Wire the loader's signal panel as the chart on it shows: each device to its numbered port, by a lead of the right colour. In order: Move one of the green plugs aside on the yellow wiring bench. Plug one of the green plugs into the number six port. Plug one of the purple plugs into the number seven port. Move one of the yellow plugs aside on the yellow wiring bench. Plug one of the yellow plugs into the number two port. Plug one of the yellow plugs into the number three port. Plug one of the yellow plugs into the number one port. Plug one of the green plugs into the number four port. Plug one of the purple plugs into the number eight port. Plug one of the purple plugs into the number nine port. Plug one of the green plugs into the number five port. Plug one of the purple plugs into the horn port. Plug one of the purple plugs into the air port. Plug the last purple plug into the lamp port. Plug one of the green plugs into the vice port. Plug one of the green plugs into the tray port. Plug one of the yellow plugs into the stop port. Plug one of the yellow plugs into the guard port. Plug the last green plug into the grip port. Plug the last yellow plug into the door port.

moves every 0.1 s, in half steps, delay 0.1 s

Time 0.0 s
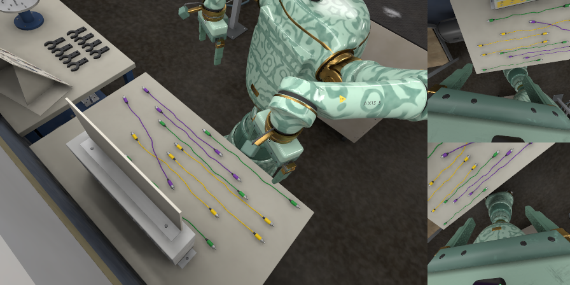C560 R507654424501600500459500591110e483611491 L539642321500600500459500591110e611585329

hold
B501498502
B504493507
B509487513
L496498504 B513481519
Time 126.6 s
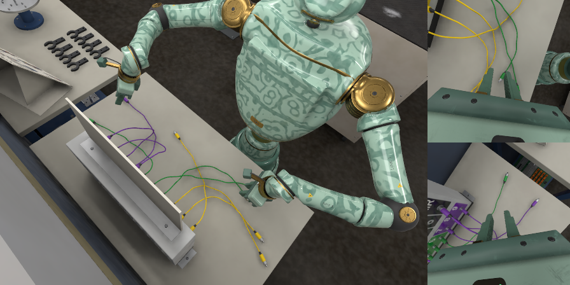C560 R426699405457590496493501600025e461665476 L542718328466591525560501580024e631663296

R486534580502558500500
R486550580502558500500
R486562580500558500500
R486568578500558500500
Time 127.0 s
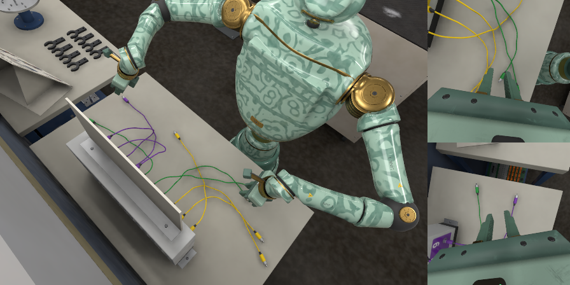C560 R422708422460591515537500593025e463661483 L542718327466591525560501580024e631663296

R488570572500554498500
R490570560500544500500
R494570540500528500500
R500568518500514500500
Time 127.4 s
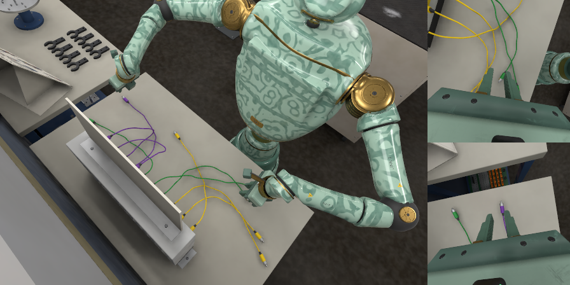C560 R419724437469591528568500573025e465662487 L542718328466591525560501580024e631663296

R502562506
R502552502
R502534500
R500518498
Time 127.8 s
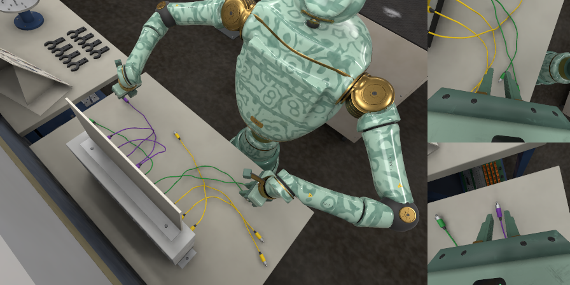C560 R419737438470591530571500571025e466668485 L542718327466591525560501580024e631663296

hold
hold
hold
R500504502
R498510504
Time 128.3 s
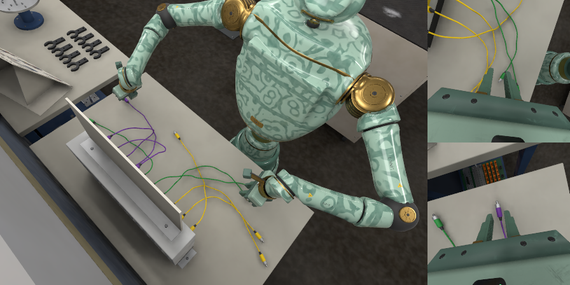C560 R419738438470591529571500571025e466669484 L542718328466591525560501580024e631663296

R494520506
R490526508502500500500
R492530506
R496530504
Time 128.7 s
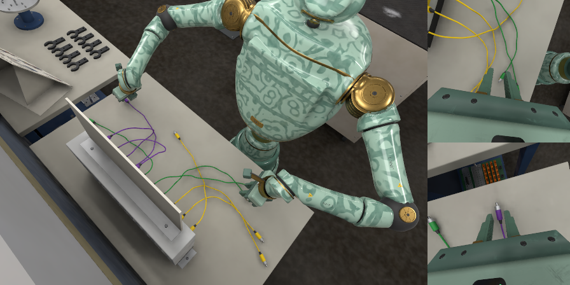C560 R418742439470591530571500571025e467671484 L542718328466591525560501580024e631663296

R500522502
R500512500500500500475
R500504500
hold
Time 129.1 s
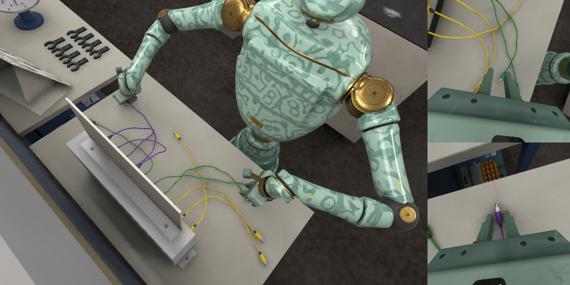C560 R417747440470591530571500571013e468674482 L542718328466591525560501580024e631663296

hold
hold
R502490502
R502474502
R504456506
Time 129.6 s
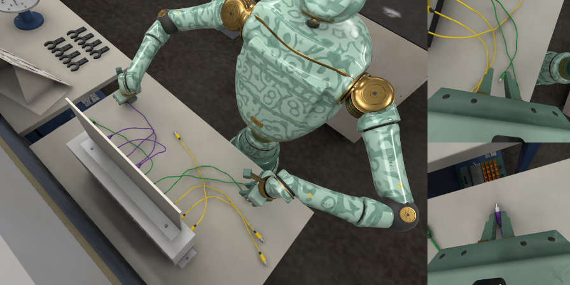C560 R417747440470591530570499571012e467673482 L542718328466591525560501580024e631663296

R512448510500498500500
R524460514500492500500
R536478512500486500500
R542492494500480498500
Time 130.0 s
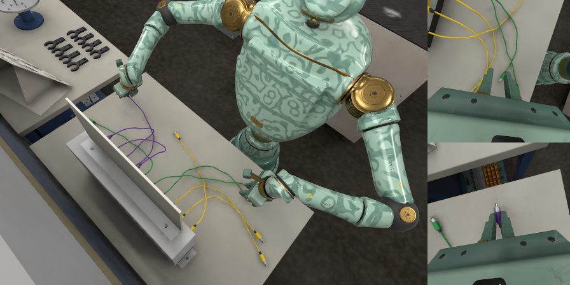C560 R420737442469590529568500573012e467666488 L542718328466591525560501580024e631663296

R546498474500474498500
R550500458500472500500
R556500448498472500500
R560498444500474500500
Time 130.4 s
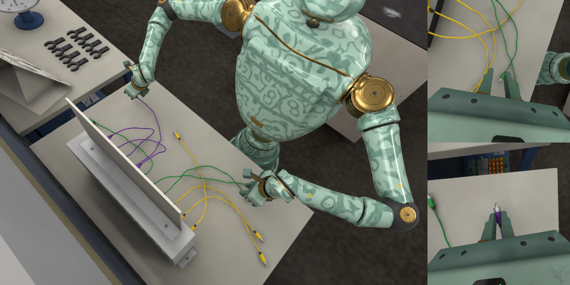C560 R430736437464590523554500584012e468665491 L542718328466591525560501580024e631663296

R562498442500474500500
R562500442500474500500
R562500442500472500500
R560498442500472500500
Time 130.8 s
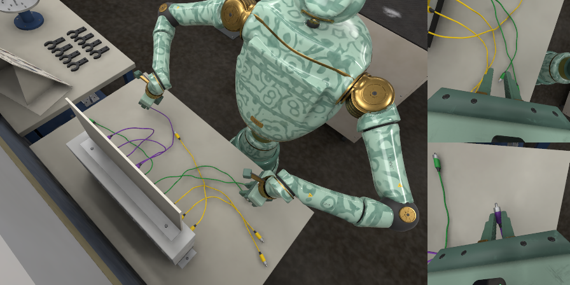C560 R444736424460590515536500593012e468671486 L542718328466591525560501580024e631663296

R560498442498472498500
R562492442498474498500
R562482442500474500500
R562464442500472500500
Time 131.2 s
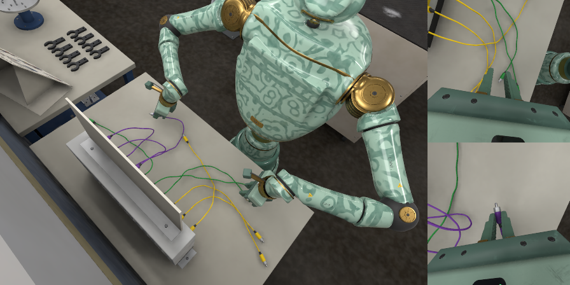C560 R457736412458591506515500599012e470679479 L542718328466591525560501580024e631663296

R562446442500472500500
R562428442500474500500
R558416442500474500500e470484420
R546428452500478500500e458458424
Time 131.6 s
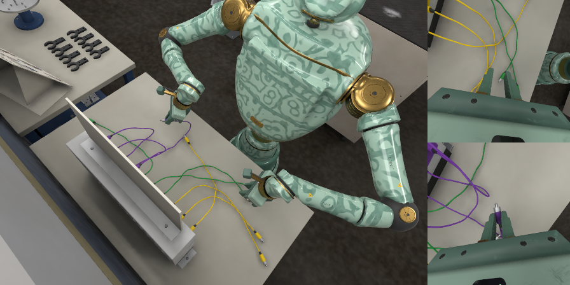C560 R471725399458591497494500600012e469684468 L542718328466591525560501580024e631663296

R534448464500484500500e454436434
R530458474500488498500e446404438
R528458476502488498500e448380434
R534458468502486498500e466384426
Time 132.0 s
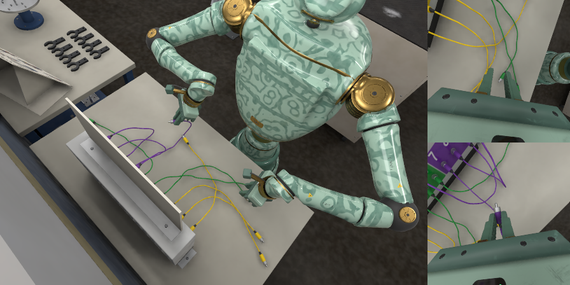C560 R480712390458590491480500598012e459670452 L542718328466591525560501580024e631663296

R548452454500480498500e486404416
R554458440500474498500
R548476430502474498500
R538488418500474498500
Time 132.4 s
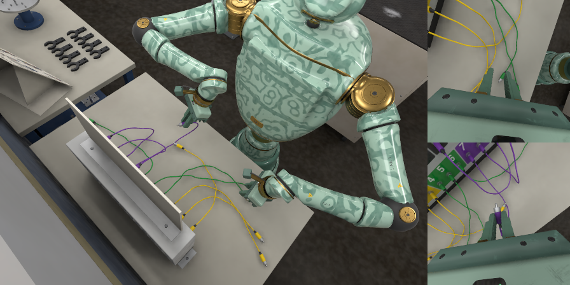C560 R489702380460590485465500594012e455651434 L543718327466591525560501580024e631663296

R528494404498472500500
R516498394498472500500e530538446
R510500386498472500500e534542448
R504500384498472500500e538542450
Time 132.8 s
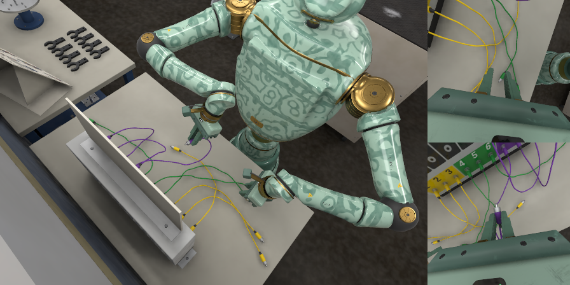C560 R496701360464591478447499585012e461654419 L542718328466591525560501580024e631663296

R498500386498472500500
R490500392498476500500e540536458
R478500402498480500500e540534464
R466506418498486500500
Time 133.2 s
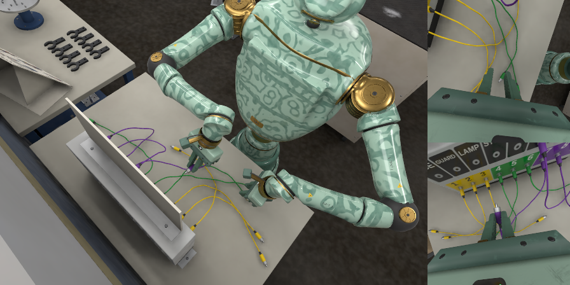C560 R496701335469591472431499573012e470661408 L542718327466591525560501580024e631663296

R458514432
R458520448
R464526462
R474524474
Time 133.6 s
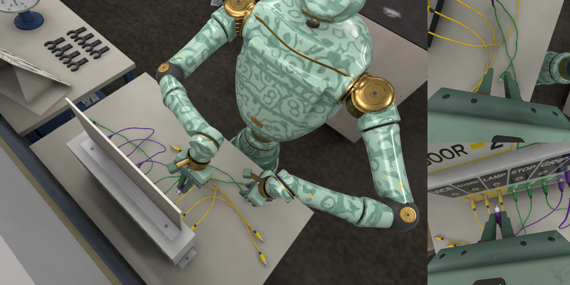C560 R488703320472591470427499568012e477665402 L542718327466591525560501580024e631663296

R482514486
R490506496
hold
hold
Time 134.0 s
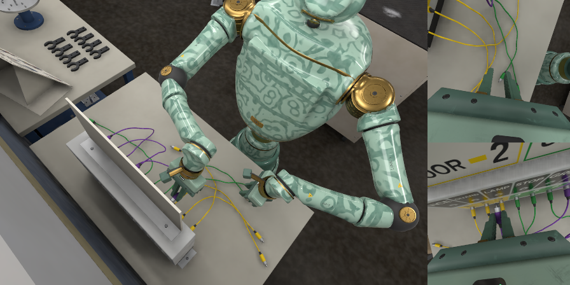C560 R484707316471591469427500568012e478666401 L542718327466591525560501580024e631663296

hold
R494500500
R488500500
R484500498
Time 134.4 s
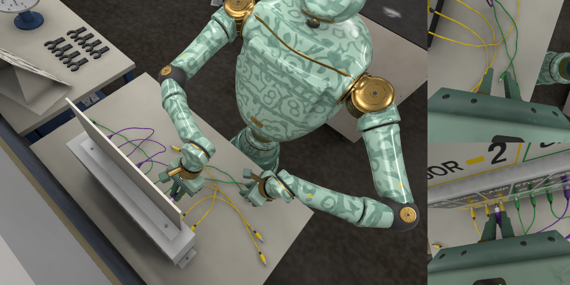C560 R483707316471591469427500568012e478666401 L543718327466591525560501580024e631663296

R482500496502500498500
R486500494
R490500490
R486498486
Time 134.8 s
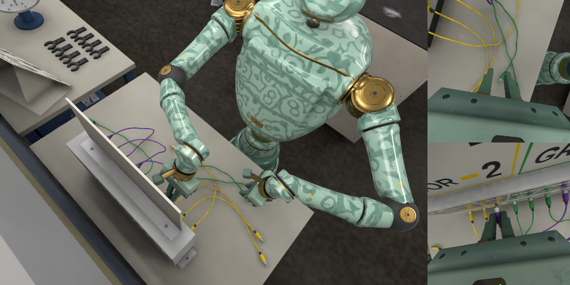C560 R480708314472591470427500568012e478665400 L542718327466591525560501580024e631663296

R482500482
R482500482498500502500
R482500484
R488500488
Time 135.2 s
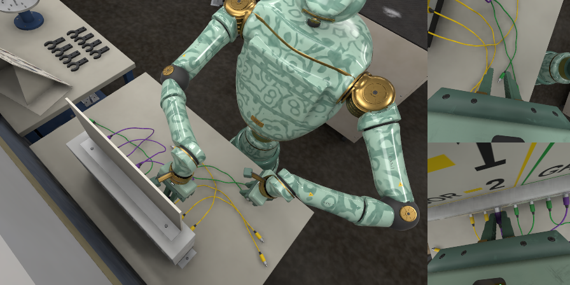C560 R478707312473592471427500568012e480664398 L543718328466591525560501580024e631663296

R488500490
R494500496
R500500502
R502500504
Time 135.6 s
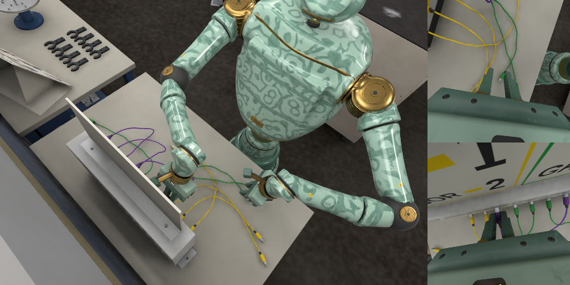C560 R478707312472592471427500568012e480664399 L543718328466591525560501580024e631663296

hold
hold
hold
R502498502500500500512 L506490488500492500500
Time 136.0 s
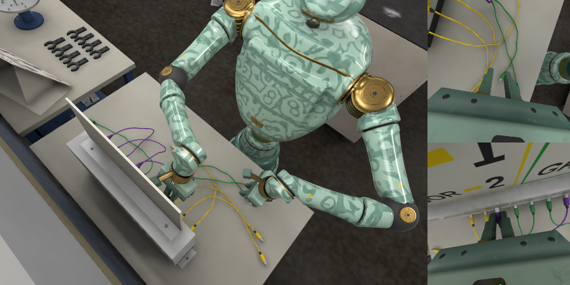C560 R478708312472591470427500568012e479665399 L542718327466591525560501580024e631663296

L516478470500482500500
R504488504 L528466442500470500500
R506478508 L538462420500460500500
R514468516 L544472408500452500500
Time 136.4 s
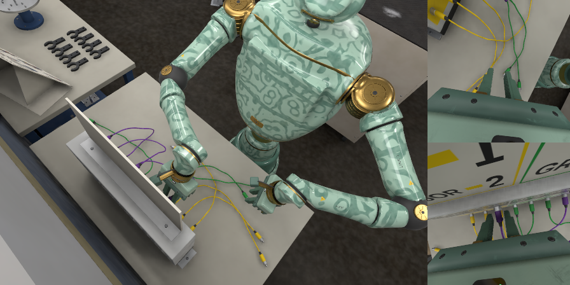C560 R479706313472591470427500568024e479665399 L547713318462591519545501589024e637659296

R526462528500498500500 L546484404500450500500
R544472538500492500500 L542494416500456498500
R558486544500482500500 L534496430500464500500
R572496542502466500500 L520500458500478500500
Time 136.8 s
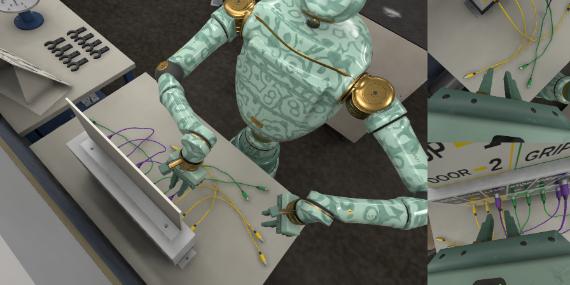C560 R486700320473591468424500565024e476663402 L556710299458591505512500599024e650652299

R584500536502452500500 L508500482500490500500
R584502528502444500500 L504500494
R578502520502442498500
R578502516502442498500
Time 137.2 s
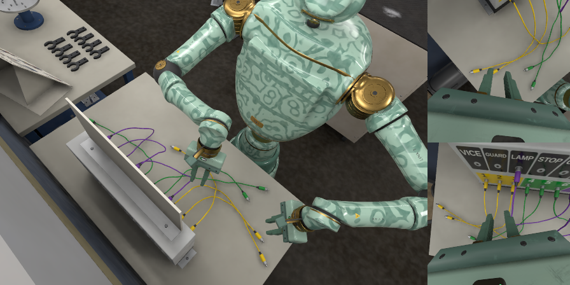C560 R503699326486591461406499533024e473666407 L558710294458591502505500600024e653651300

R576500516500442500500
R576500516500440500500
R576502516500440498500
R578500516500440498500e518520492
